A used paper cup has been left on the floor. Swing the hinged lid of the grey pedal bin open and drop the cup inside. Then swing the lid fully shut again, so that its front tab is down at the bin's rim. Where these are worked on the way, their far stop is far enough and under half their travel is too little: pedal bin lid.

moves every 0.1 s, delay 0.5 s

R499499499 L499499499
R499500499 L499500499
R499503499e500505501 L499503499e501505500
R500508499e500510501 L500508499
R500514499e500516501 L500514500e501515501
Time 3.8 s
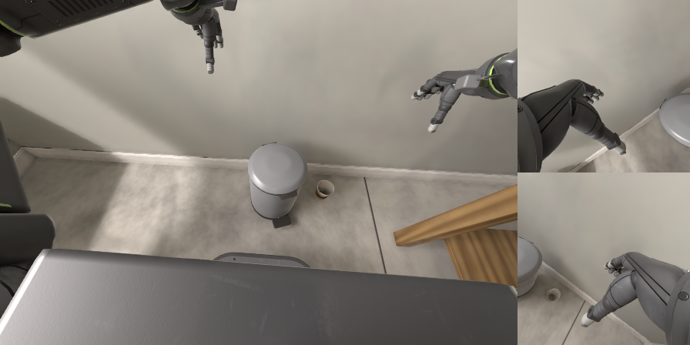C560 R591578334500600500507500600080t513490603i518589604m503589605r489590602l476588586e627559250 L475563361500600500493500400081t513510603i518411604m503410605r489410602l476412586e406530303

R500519499e499521501 L500519500e501520501
R499524499e499525501 L499524499e500524501
R499529499e500526500 L499529499e499528501
R499531500e500527499 L499531499e499529501
R500528499e500525500 L499528499e500527501
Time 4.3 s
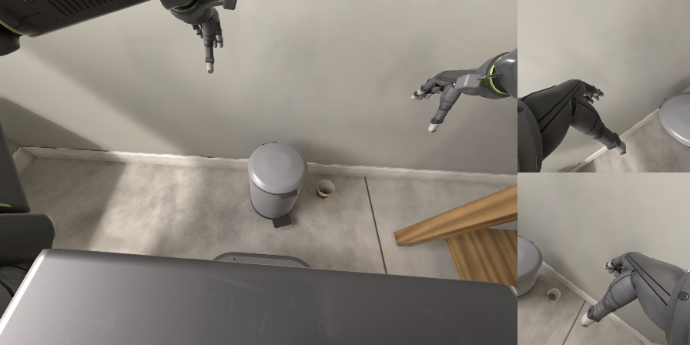C560 R593579335500600500506500600080t513490603i518589604m503589605r489590602l476588586e629560250 L477563360500600500494499400081t513510603i518411604m503410605r489410602l476412586e408530303

R500526499e500525500 L500526499e500526500
R500526499e500527500 L500527499e501527500
R500527499e500529501 L500528499e501529500
R500529500e500531501 L499530499e500531500
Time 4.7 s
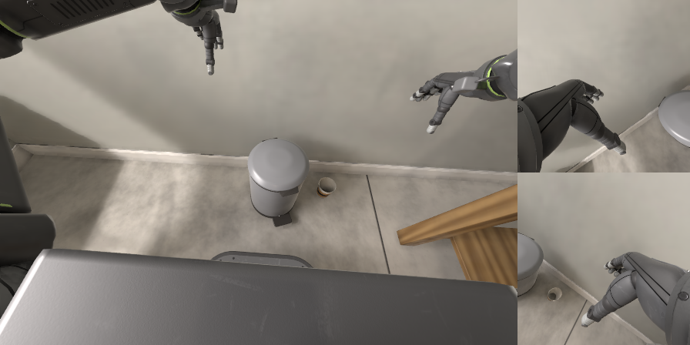C561 R592579332500600500507500600080t513490603i518589604m503589605r489590602l476588586e628559248 L476564359500600500493500400081t513510603i518411604m503410605r489410602l476412586e406530302

R499530500e500532501 L499530499e500531500
R499530500e499532501 L499530499e500531500
R499529499e499531501 L499529499e500530501
R500525499e500527501 L499526500e500527501
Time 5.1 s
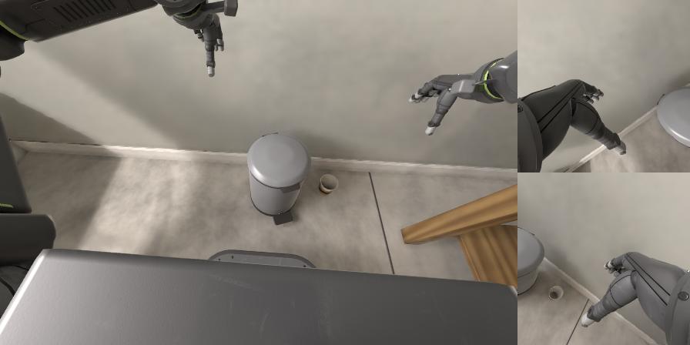C560 R592583334500600500508500600080t513490603i518589604m503589605r489590602l476588586e627562248 L476567361500600500492500400081t513510603i518411604m503410605r489410602l476412586e406533305

R500524499e500526501 L500525500e501525500
R500524499e500527502 L500524499e501526500
R499527499e500530502 L500527499e501529500
R499529499e500532501 L499529499e500531500
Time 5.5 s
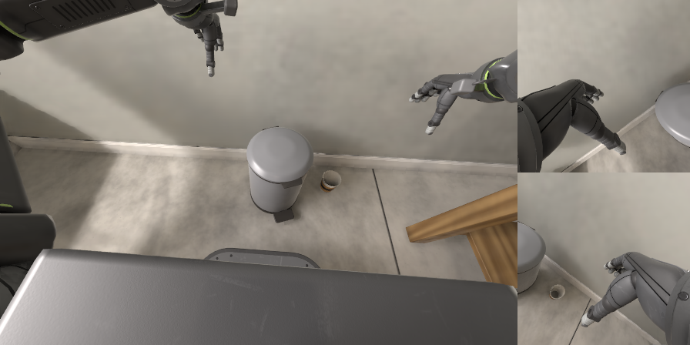C560 R588585332500600500507500600080t513490603i518589604m503589605r489590602l476588586e624564247 L472569359500600500493500400081t513510603i518411604m503410605r489410602l476412586e402535302

R499530500e500532501 L499530500e500531500
R500530500e500532501 L499530500e500531500
R500531500e500532501 L500532499e500532501
R500529499e500531501 L500530499e500531501
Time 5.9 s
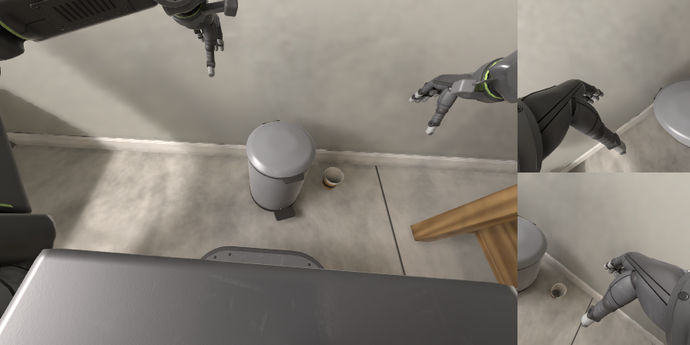C561 R592582333500600500508500600080t513490603i518589604m503589605r489590602l476588586e628561248 L477567360500600500492500400081t513510603i518411604m503410605r489410602l476412586e406533304

R499528499e500530501 L500529499e500530501
R499527499e500529501 L499527499e500528500
R499528499e500529501 L499528499e500529500
R500529499e500530501 L499528500e500530500
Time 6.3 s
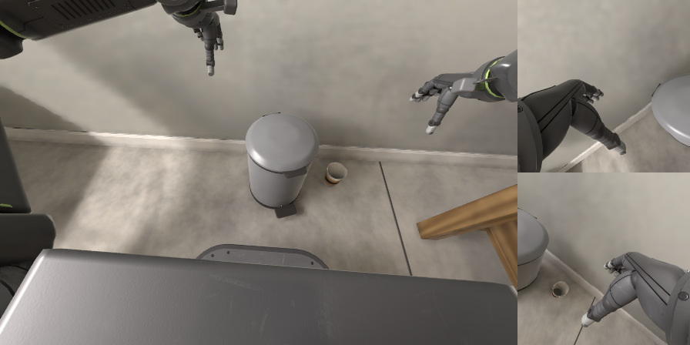C561 R591580334500600500507500600080t513490603i518589604m503589605r489590602l476588586e626560249 L475565361500600500493500400081t513510603i518411604m503410605r489410602l476412586e405531304

R500529500e500531501 L500529500e501531501
R500529500e500531501 L500529500e501530501
R500528500e500530501 L500529499e500529500
R500527499e500530501 L500528499e500529500
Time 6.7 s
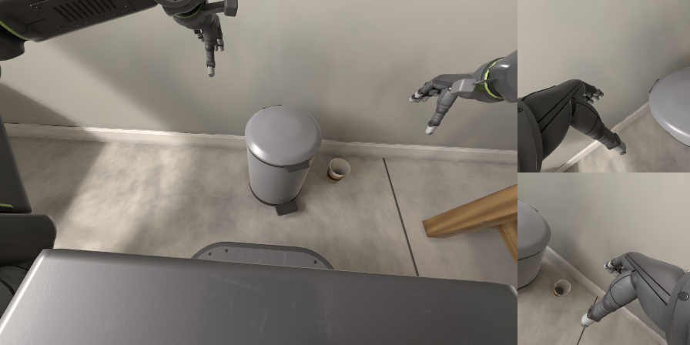C560 R593583331500600500507500600080t513490603i518589604m503589605r489590602l476588586e629561246 L477567358500600500493500400081t513510603i518411604m503410605r489410602l476412586e407533300

R500525499e500530502 L499525499e500528500
R499521499e499529503 L499521500e501526500
R499516500e499522503 L499516500e501520500
R499510500 L500510500
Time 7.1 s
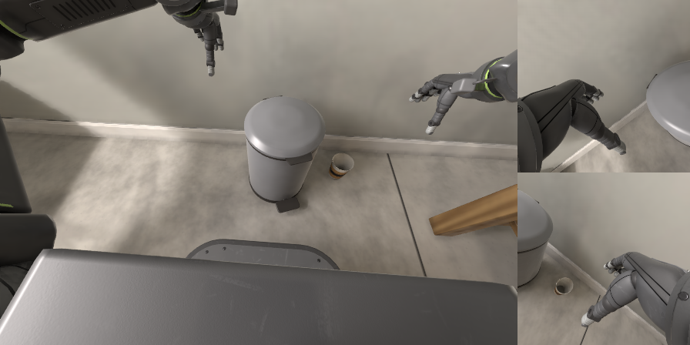C561 R591584332500600500507500600080t513490603i518589604m503589605r489590602l476588586e626563247 L475568359500600500493500400081t513510603i518411604m503410605r489410602l476412586e405534302

L500505499
R500502499
hold
hold
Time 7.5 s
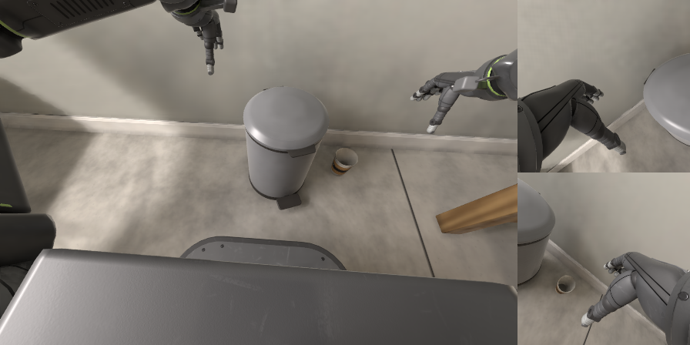C560 R590582333500600500508500600080t513490603i518589604m503589605r489590602l476588586e625562249 L474566361500600499492499400081t513510603i518411604m503410605r489410602l476412586e404533305

hold
L500500499503501499500t500496501i500504501m500504500r500505500l500503502
L500500499505503497500t500490501i500510501m500510500r500510500l500507504e493500495
L499500498507504496500t500489501i500512501m500512500r500512500l500509504
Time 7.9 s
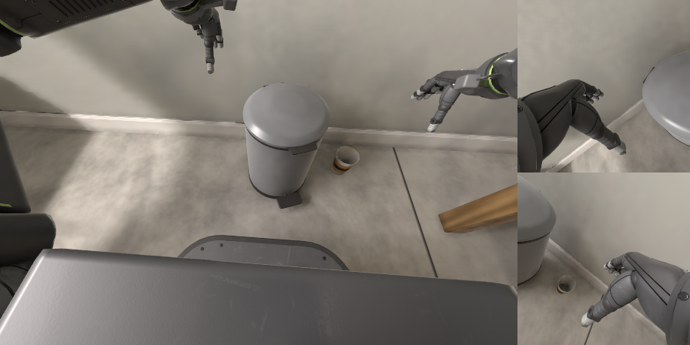C561 R594579333500600500507500600080t513490603i518589604m503589605r489590602l476588586e630559249 L478563359500600500493500400081t513510603i518411604m503410605r489410602l476412586e408530302

L499500497508505495500t500487500i500512500m500512500r500512500l501510504
L500501497509505495500i500507500r500507500l501508503
L500502496510505495500t500492500m500502500r500506500
L501503495511506495500t500498500m500502500r500502500l500504501
L501503495511506494500t500497500m500501500r500504500
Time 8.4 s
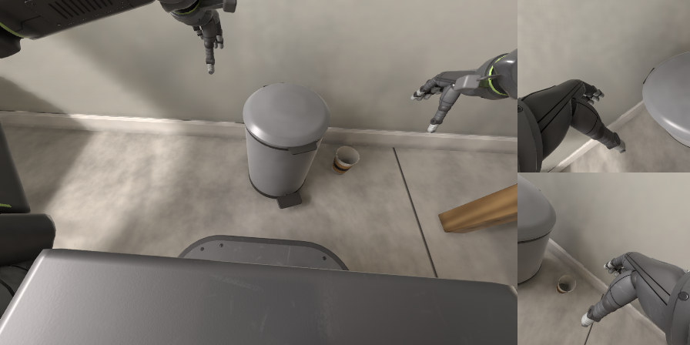C561 R594579333500600500507500600080t513490603i518589604m503589605r489590602l476588586e630559249 L478564359501600503491503400074t513504605i518418606m503417605r490417602l476416588e406530301

L502503494512506494500t500486499i500507500m500504500
L503504493512506493500t500499500i500501500m500502500r500502500
L503505492512507493500t500495500i500502500m500502500
L503506491512507493500t500506500m500502500
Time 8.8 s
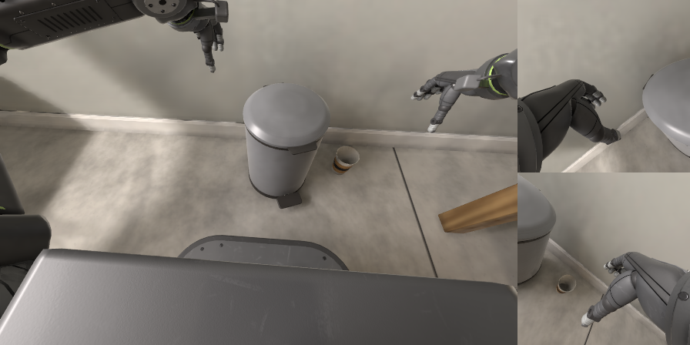C561 R594579333500600500507500600080t513490603i518589604m503589605r489590602l476588586e630559249 L478564359507599513486513402054t513493604i518427606m503425605r490427602l477426592e402533298

L504507490513507493500
L504507489513507493500
L505508488514507493500
L506509487514508493500
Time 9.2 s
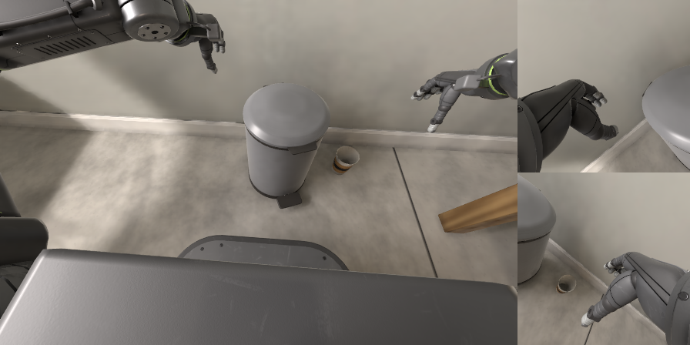C561 R594579333500600500507500600080t513490603i518589604m503589605r489590602l476588586e630559249 L479565358514596525481527406044t513486604i518430606m503428605r490429602l477428592e397537295

L507509486514508493500
L508509486514508492500
L508509485514508492500
L508511485514508492500e493520490
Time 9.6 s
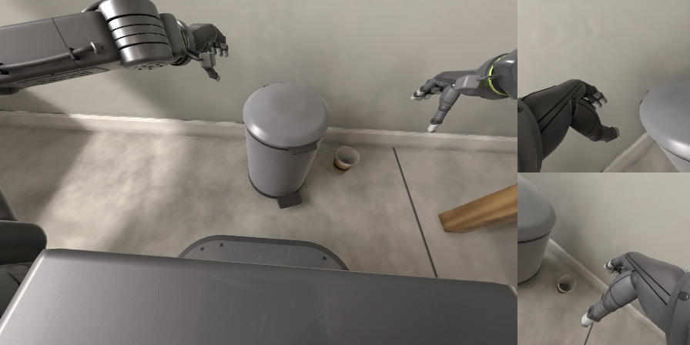C561 R594579333500600500507500600080t513490603i518589604m503589605r489590602l476588586e630559249 L481567355523590536477541412048t513490604i518430606m503430605r490429602l477428592e393542292

L509512485514508493500
L510513484514508493500
L510513483514508492500
L510513482515508492500
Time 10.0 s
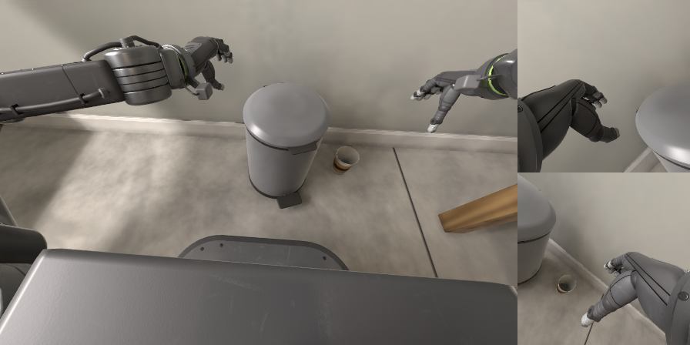C561 R594579333500600500507500600080t513490603i518589604m503589605r489590602l476588586e630559249 L483569351534581547474556422048t513491604i518430606m503430605r490429602l477428592e389549288

L510514482515508492500
L510514482514508493500
L510514482513508493500
L512514481513507494500
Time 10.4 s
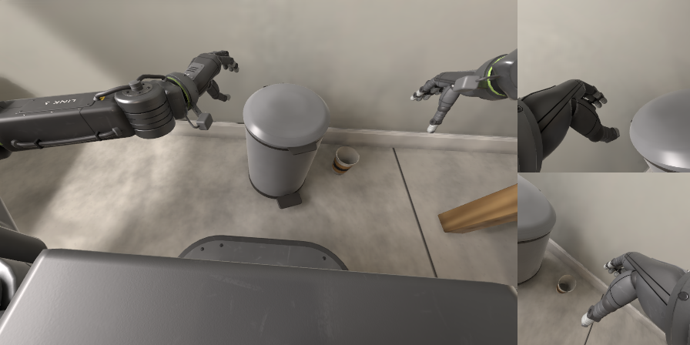C561 R594580333500600500507500600080t513490603i518589604m503589605r489590602l476588586e630559249 L486573347544570556472570434048t513491604i518430606m503430605r490429602l477428592e388556286

L514515479512507494500
L517517477511506494500
L519519475510506494500e511528501
L521521473510506495500
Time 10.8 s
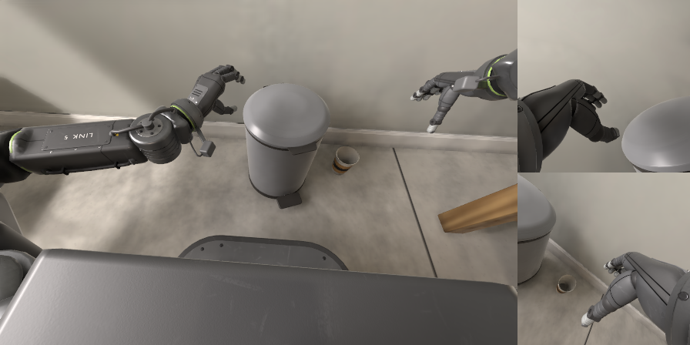C561 R594580333500600500507500600080t513490603i518589604m503589605r489590602l476588586e630559249 L490577342554557562474581448048t513491604i518430606m503430605r490429602l477428592e387565283

L522523471510506495500
L523523470509505495500
L524523470509505495500
L524523471508505495500e520528503
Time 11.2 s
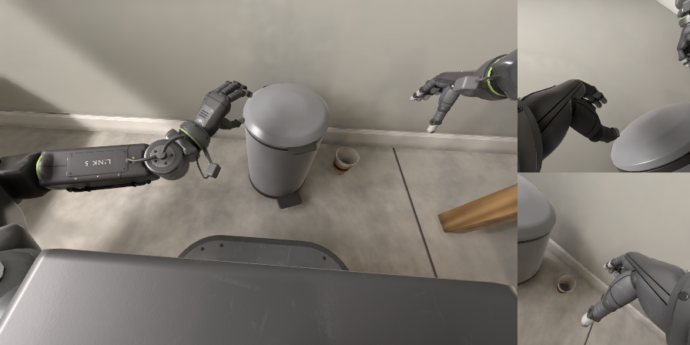C561 R594580333500600500507500600080t513490603i518589604m503589605r489590602l476588586e630560249 L495582335562545564476589461048t513491604i518430606m503430605r490429602l477428592e390574282

L523522472508505496500
L522522473507505496500
L520520474507504497500
L517518477506504497500
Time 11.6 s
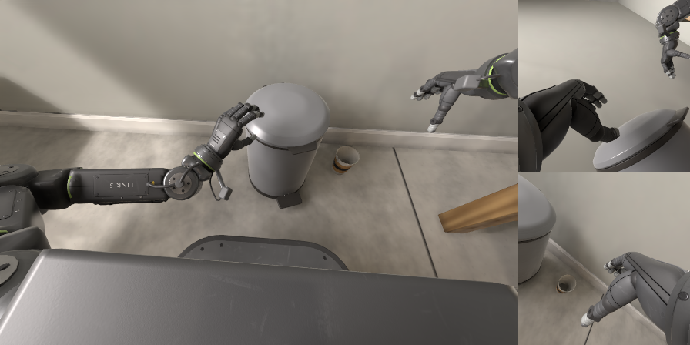C561 R594579333500600500507500600080t513490603i518589604m503589605r489590602l476588586e630560249 L502588326568535565479594472048t513491604i518430606m503430605r490429602l477428592e394584282

L512513484
hold
L503503496501501499500
hold
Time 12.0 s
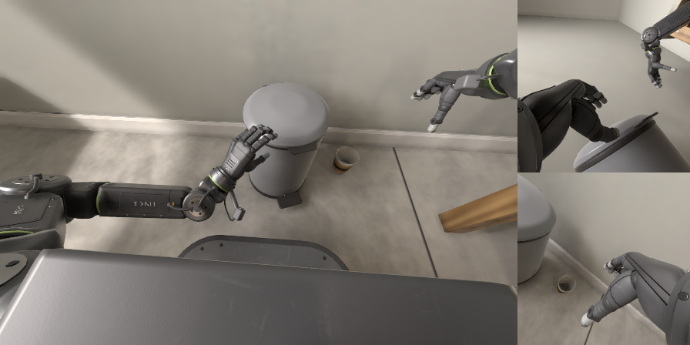C561 R594579333500600500507500600080t513490603i518589604m503589605r489590602l476588586e630560249 L509595318572526564482597481048t513491604i518430606m503430605r490429602l477428592e401592283

hold
hold
L502500503
L505500506
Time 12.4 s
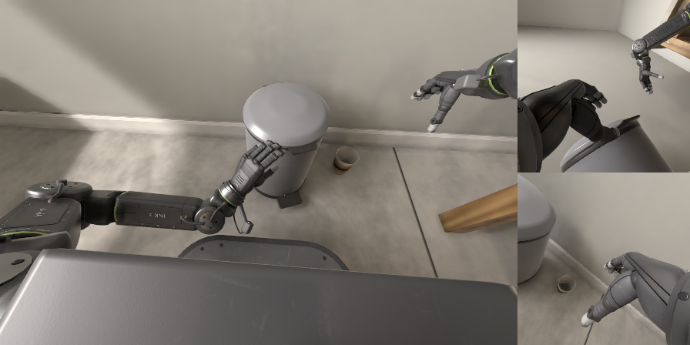C561 R594579333500600500507500600080t513490603i518589604m503589605r489590602l476588586e630560249 L513599313575521563484598486048t513491604i518430606m503430605r490429602l477428592e404595283

L509501508
L512502510
L513503511
L514503512
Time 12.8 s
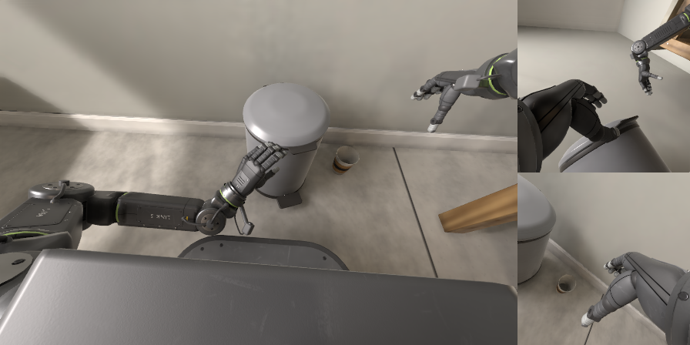C561 R594579333500600500507500600080t513490603i518589604m503589605r489590602l476588586e630560249 L514599313575521563484598486048t513491604i518430606m503430605r490429602l477428592e404595283

L514503511
L514503511
L514503511
L513503511
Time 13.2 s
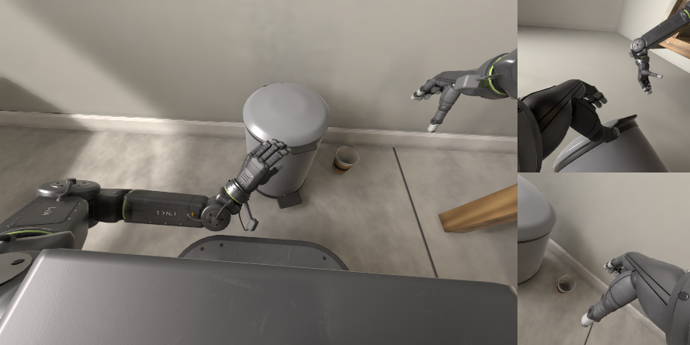C561 R594579333500600500507500600080t513490603i518589604m503589605r489590602l476588586e630560249 L517600316575521563484598487048t513491604i518430606m503430605r490429602l477428592e407597285

L512503510e513501509
L510502509
hold
L503501503
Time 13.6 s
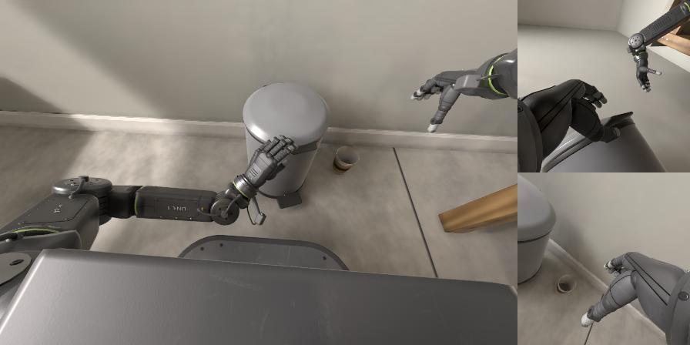C561 R594579333500600500507500600080t513490603i518589604m503589605r489590602l476588586e630560249 L522601319575521563484598487048t513491604i518430606m503430605r490429602l477428592e412598287

hold
hold
hold
Lt501492500i500506500m500505500
